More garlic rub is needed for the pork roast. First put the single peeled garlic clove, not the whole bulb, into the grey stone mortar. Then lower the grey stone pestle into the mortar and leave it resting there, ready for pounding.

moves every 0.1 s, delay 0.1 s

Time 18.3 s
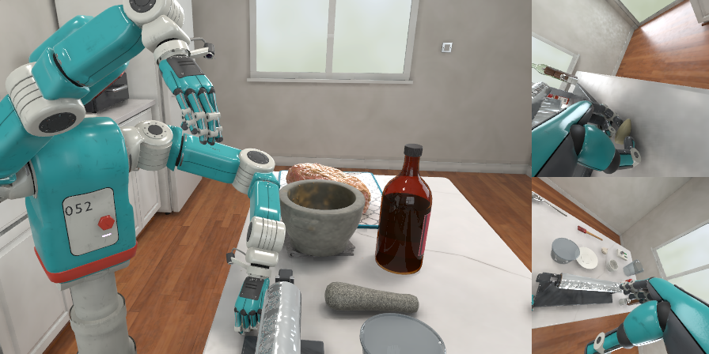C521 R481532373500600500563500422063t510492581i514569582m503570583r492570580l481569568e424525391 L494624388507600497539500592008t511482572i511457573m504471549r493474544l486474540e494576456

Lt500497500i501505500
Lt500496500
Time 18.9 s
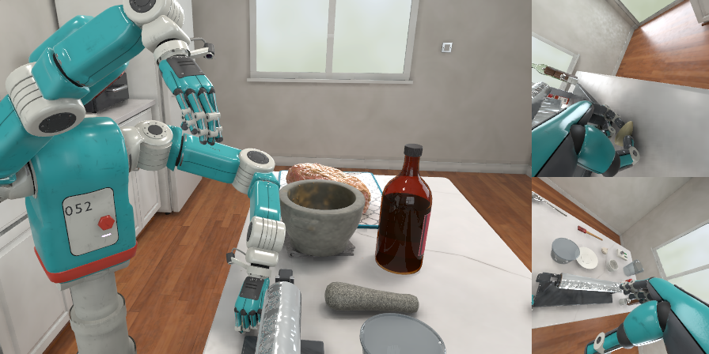C521 R481532373500600500563500422063t510492581i514569582m503570583r492570580l481569568e424525391 L494624388507600497539500592006t511481572i512460573m504471548r493474543l486474538e494576456

L498501500t501495499m500500498r500500498l500500498
Li500506498m500500498
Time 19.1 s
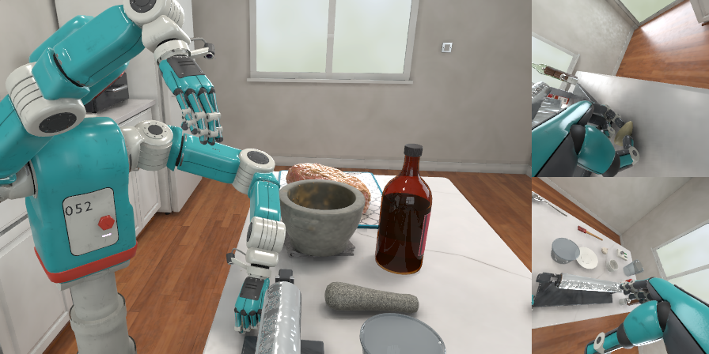C521 R481532373500600500563500422063t510492581i514569582m503570583r492570580l481569568e424525391 L494624388507600497539500592006t511481572i513461573m504471547r493474542l486474538e494576456

Li500505498m500500498r500500498
hold
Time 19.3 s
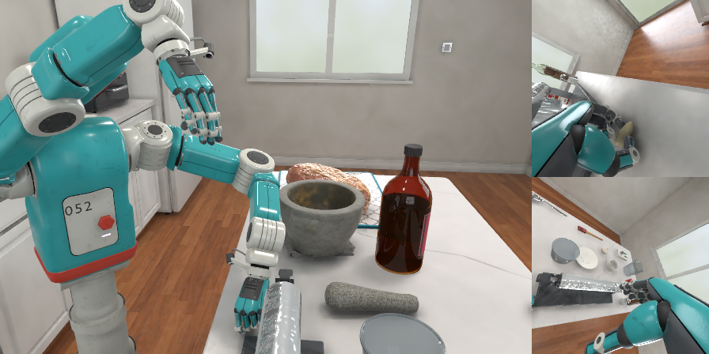C521 R481532373500600500563500422063t510492581i514569582m503570583r492570580l481569568e424525391 L494625388507600497539500592006t511482572i512461573m504471545r493474540l486474536e494576456

hold
L498496501
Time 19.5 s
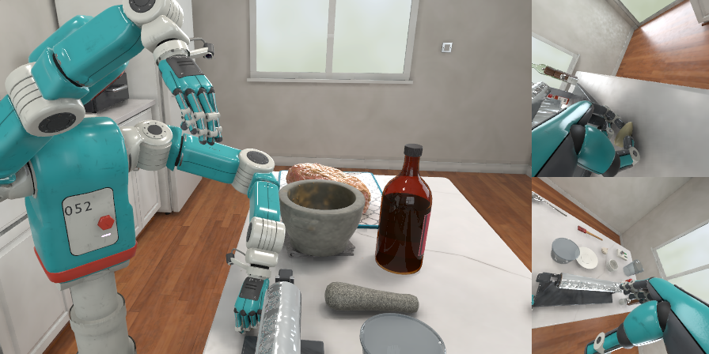C521 R481532373500600500563500422063t510492581i514569582m503570583r492570580l481569568e424525391 L494625388507600497539500592006t511482572i512461573m504471544r493474540l486474536e494576456

L498490502
L496478505t501494498m500500499r500499499l500499499
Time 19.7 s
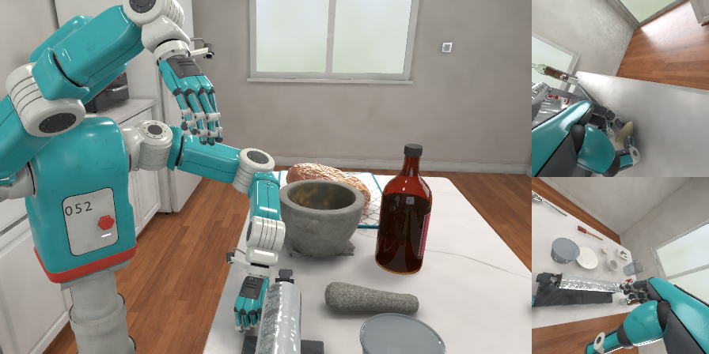C521 R481532373500600500563500422063t510492581i514569582m503570583r492570580l481569568e424525391 L494624388507600497539500592005t512481572i512461573m504471544r493474540l486474536e494576456

L493467508500499500500
L496460515501497500500
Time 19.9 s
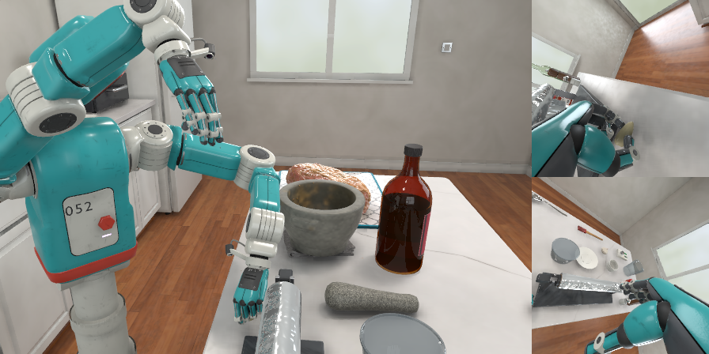C521 R481532373500600500563500422063t510492581i514569582m503570583r492570580l481569568e424525391 L494618389507600497538500592005t512481572i512461573m504471544r493473539l486474535e494575457

L501458522503495501500
L509458528504492501500
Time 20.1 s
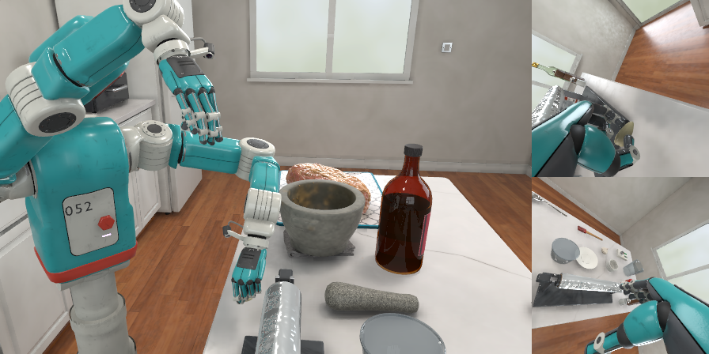C521 R481532373500600500563500422063t510492581i514569582m503570583r492570580l481569568e424525391 L494610393507600499536499593005t512481572i512461573m504471543r493473539l486473535e495571461

L516460532505489501500
L520462533506488501500
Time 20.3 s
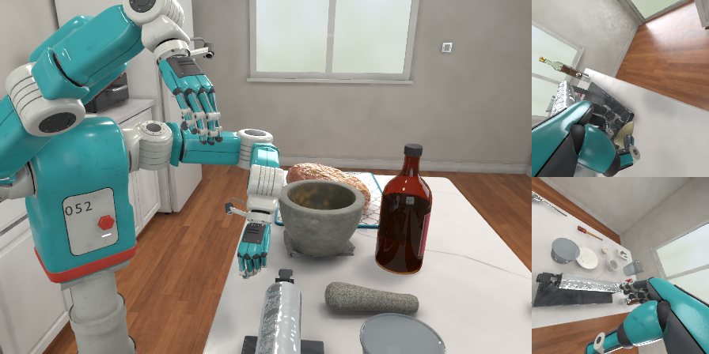C521 R481532373500600500563500422063t510492581i514569582m503570583r492570580l481569568e424525391 L496601399506600502530496595005t512481572i512461573m504471543r493473539l486473535e494567466

L521464534506488501500
L522469537506488501500
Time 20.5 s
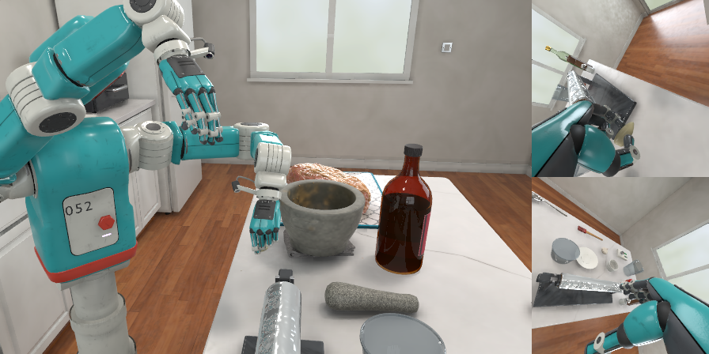C521 R481532373500600500563500422063t510492581i514569582m503570583r492570580l481569568e424525391 L501593406505600507521492597005t512481572i512461573m504471543r493473539l486473535e493563471

L523474539506488501500
L524480541506487501500
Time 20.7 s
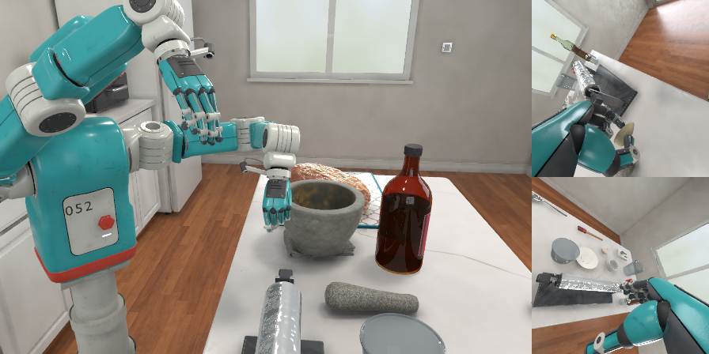C521 R481532373500600500563500422063t510492581i514569582m503570583r492570580l481569568e424525390 L506587415503599511512488599005t512481572i512461573m504471543r493473539l486473535e491560475

L526484543506487501500
L527485544506488501500
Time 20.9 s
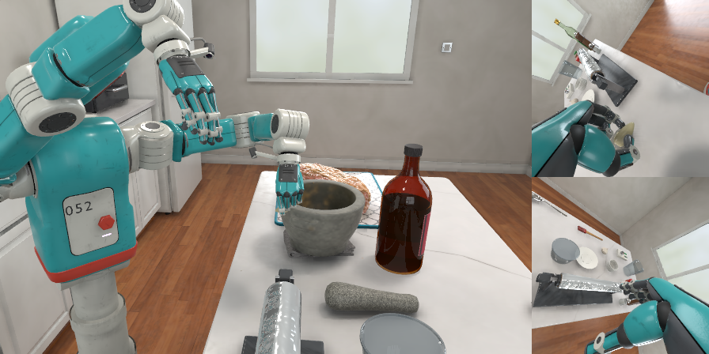C521 R481532373500600500563500422063t510492581i514569582m503570583r492570580l481569568e424525390 L512583424501599516503484599005t512481572i512461573m504471543r493473539l486473535e489559479

L527486544506488501500
L527493544506488501500
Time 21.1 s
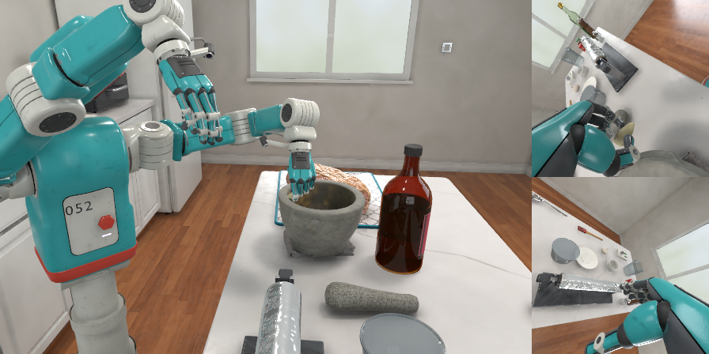C521 R481532373500600500563500422063t510492581i514569582m503570583r492570580l481569568e424525390 L518580433498598520495480598005t512481572i512461573m504471543r493473539l486473535e487558482

L527502544507488501500
L527510545507488500500
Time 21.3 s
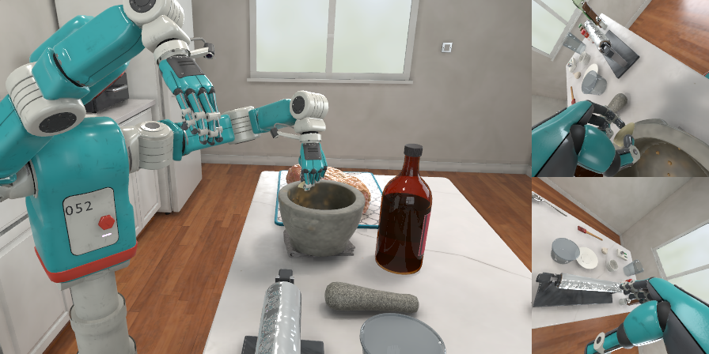C521 R481532373500600500563500422063t510492581i514569582m503570583r492570580l481569568e424525390 L524579442495597523486476596005t512481572i512461573m504471543r493473539l486473535e486557483

L526515544506488500500
L522514538505490500500
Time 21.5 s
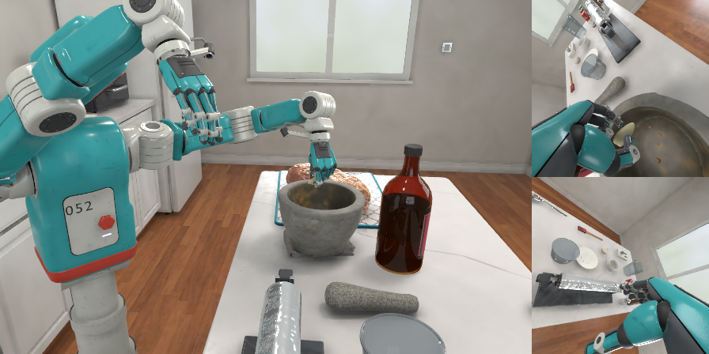C521 R481532373500600500563500422063t510492581i514569582m503570583r492570580l481569568e424525390 L530582452492596527478472593005t512481572i512461573m504471543r493473539l486473535e486557483

L516511529505492500500t499495498i501506496r500499500
L507506515
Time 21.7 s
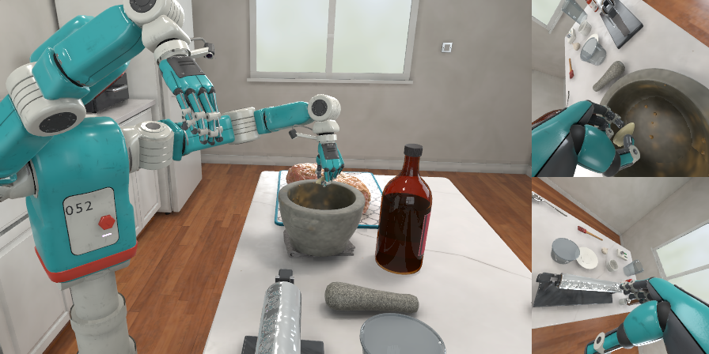C521 R481532373500600500563500422063t510492581i514569582m503570583r492570580l481569568e424525390 L535585460490595529472469591005t512481572i512461573m504471543r493473539l486473535e486557483

hold
L498499500
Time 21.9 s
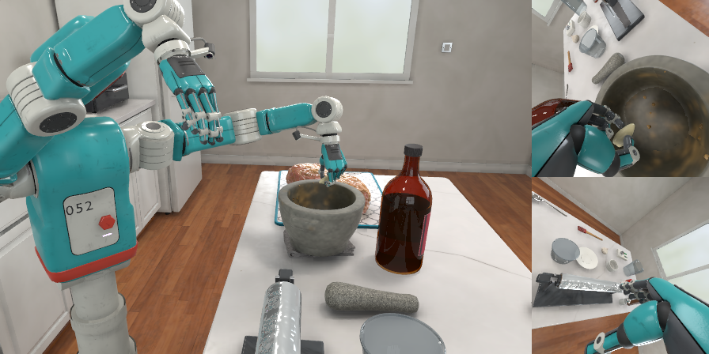C521 R481532373500600500563500422063t510492581i514569582m503570583r492570580l481569568e424525390 L536586462489595531470467589005t511481572i512461573m504471543r493472539l486473535e487558482

hold
hold
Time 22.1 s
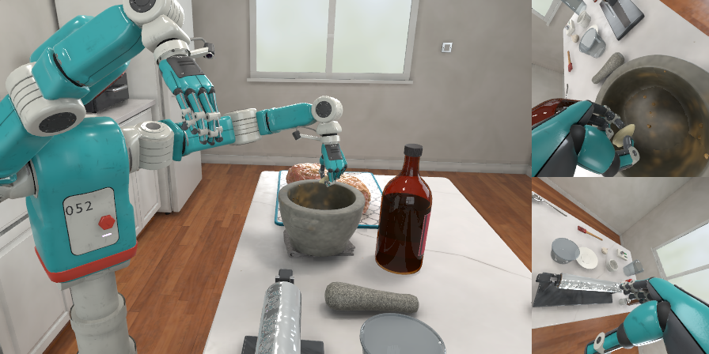C521 R481532373500600500563500422063t510492581i514569582m503570583r492570580l481569568e424525390 L536586462489594531470467589005t511481572i512461573m504471543r493472539l486473535e487558482

L498512501
L497525501
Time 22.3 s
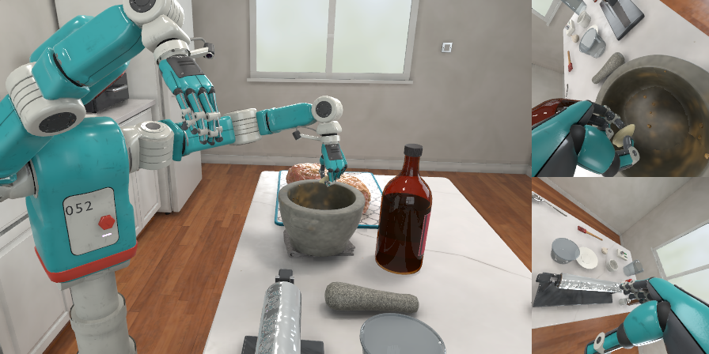C521 R481532373500600500563500422063t510492581i514569582m503570583r492570580l481569568e424525390 L536586462489595531470467589005t511481572i512461573m504471543r493472539l486473535e487558481

L496536500
L495542498
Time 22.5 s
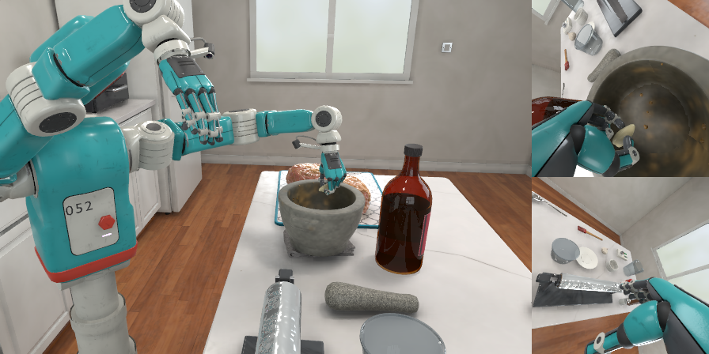C521 R481532373500600500563500422063t510492581i514569582m503570583r492570580l481569568e424525390 L536593462489594531470467589005t511481572i512461573m504471543r493472539l486473535e486558483

L495540499
L496532500
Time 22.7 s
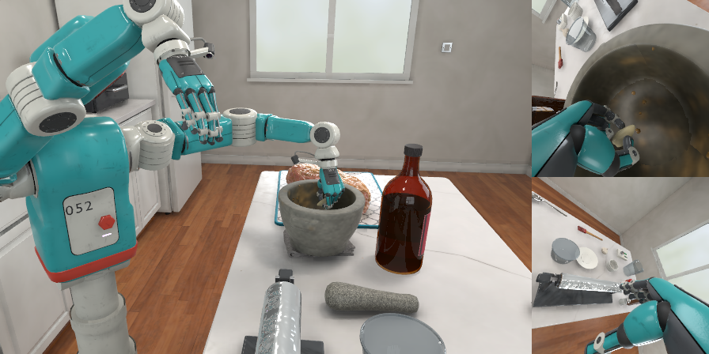C521 R481532373500600500563500422063t510492581i514569582m503570583r492570580l481569568e424525390 L536602462489594531470467589005t511481572i512461573m504471543r493472539l486473535e486558484

L497522501t501495499i501505498
L497514501t501496499i501504498
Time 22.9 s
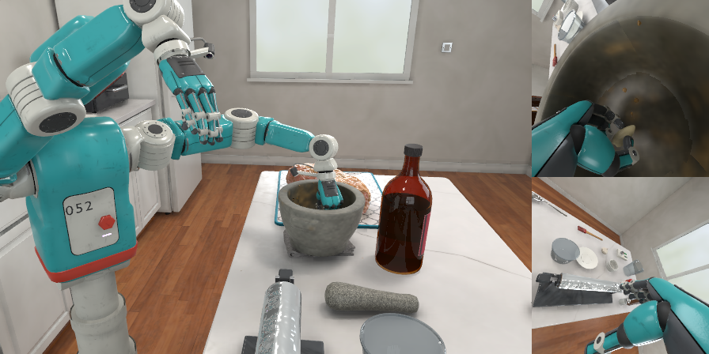C521 R481532373500600500563500422063t510492581i514569582m503570583r492570580l481569568e424525390 L535608462489594531470467589005t511481572i512461573m504471543r493472539l486473535e486559483

L497507500t500499500i500501500
Lt500501500i500499500
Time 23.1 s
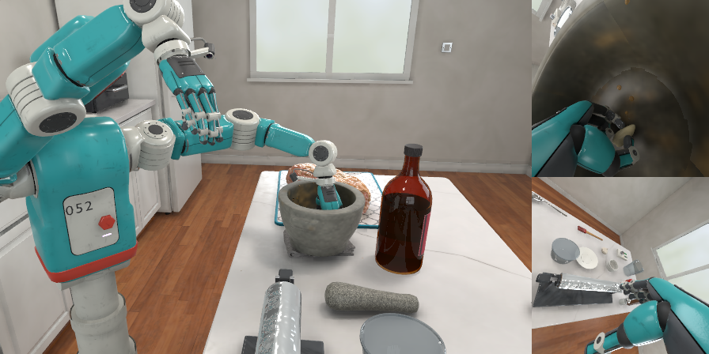C521 R481532373500600500563500422063t510492581i514569582m503570583r492570580l481569568e424525390 L535611462489594531470467589005t511481572i512461573m504471543r493472539l486473535e486560483

L498499500t499504500i499497500
Lt499506500i499495499
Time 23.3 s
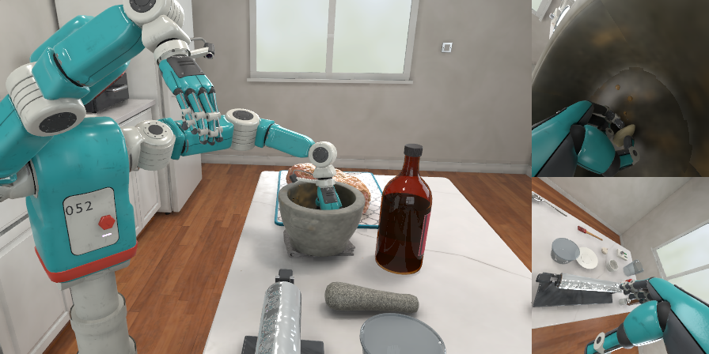C521 R481532373500600500563500422063t510492581i514569582m503570583r492570580l481569568e424525390 L535611462489594531470467589006t511482573i512460573m504471543r493472539l486473535e486560483

Lt499508500i499489499m500500502r500500501l500501501
Li499491500m500500504l500501502
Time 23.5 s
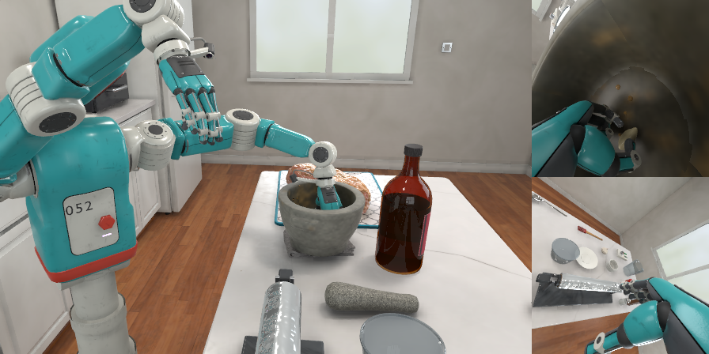C521 R481532373500600500563500422063t510492581i514569582m503570583r492570580l481569568e424525390 L535611462489594531470467589012t511486573i511457573m504471543r493472539l486473535e486560483

Lm500500504r500502503l500500502
L498499500500499500500m500500503l500500502
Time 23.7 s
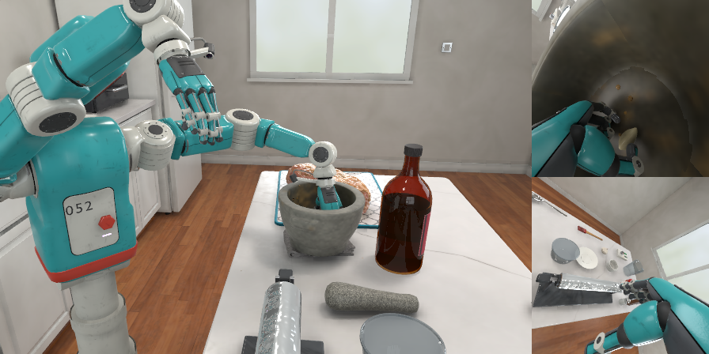C521 R481532373500600500563500422063t510492581i514569582m503570583r492570580l481569568e424525390 L535611462489594531470467589019t510490573i511450573m504471546r494472540l486474536e486560483

Li500499500r500501503
Lm500500501
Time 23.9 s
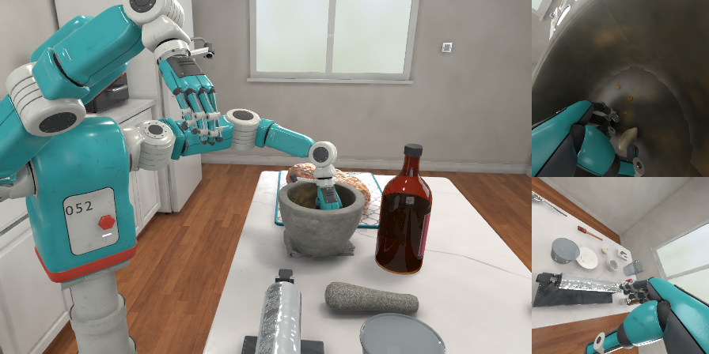C521 R481532373500600500563500422063t510492581i514569582m503570583r492570580l481569568e424525390 L535611462489594531469467589020t510490573i510449573m504471548r494474542l486474538e486560483

Lt500499500l501500501
Ll501500501
hold
Ll500500501
L498497500
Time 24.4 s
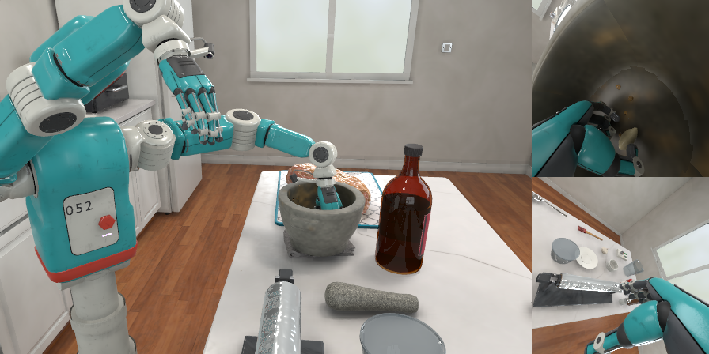C521 R481532373500600500563500422063t510492581i514569582m503570583r492570580l481569568e424525390 L535611462489594531469467589020t510489573i510449573m504471549r494474543l486474539e486560483

L499485500
L499470500500501499500t500501500
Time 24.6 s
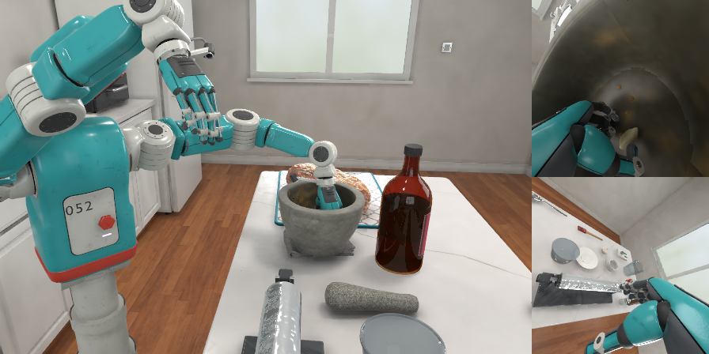C521 R481532373500600500563500422063t510492581i514569582m503570583r492570580l481569568e424525390 L535610462489594531469467589019t510489573i510449573m504471549r494474543l486474539e486560483

L499457499
L498450496500501499500t500503500i500497500
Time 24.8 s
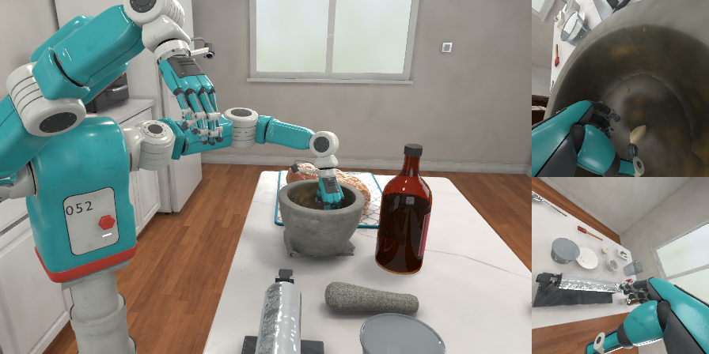C521 R481532373500600500563500422063t510492581i514569582m503570583r492570580l481569568e424525390 L536603462490595531469467589020t510490573i510449573m504471549r494474543l486474539e486559484

L500453487499501497500
L502459477499502495500t500504500i500495500
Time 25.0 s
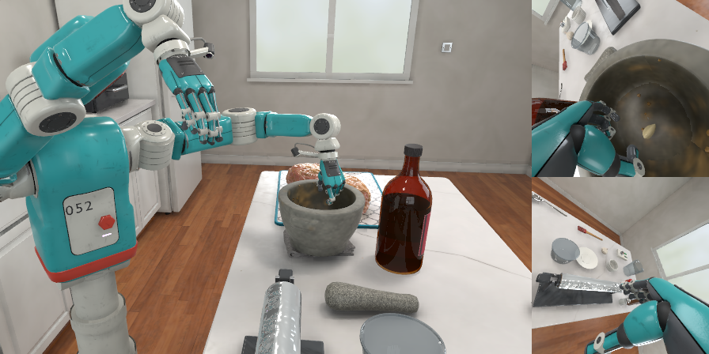C521 R481532373500600500563500422063t510492581i514569582m503570583r492570580l481569568e424525390 L536592461491595531470468590022t510491573i510447573m504471549r494474543l486474539e486558484

L504467465498503493500t500504500
L506475456498504491500t499505500i499495500
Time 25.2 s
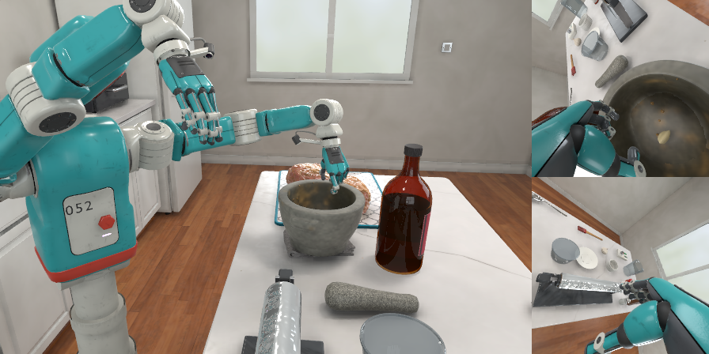C521 R481532373500600500563500422063t510492581i514569582m503570583r492570580l481569568e424525390 L537584455495595530470470591026t510493573i510445573m504471549r494474543l486474539e487558481

L507486451498504490500t500505500i500496500
L506496449498504489500t500503500i500496502
